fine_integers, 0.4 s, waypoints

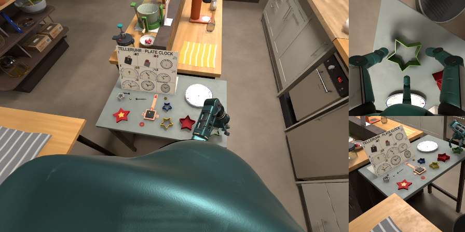R 498 -81 49, 0 0 -100, -13 99 0, 93, tips 0 -55 153, 47 27 153, -47 27 153. Base. Camera 90 24 837, 44 18 -88, 38 -93 0
49825,-8099,4850,-1979,31348,-4,9304,0,-5486,15255,4749,2742,15259,-4743,2738,15259,0,0,0

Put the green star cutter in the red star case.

49591,-8142,2827,-1881,31380,-48,8169,0,-4740,15256,4216,2465,15259,-4210,2462,15259,0,0,0
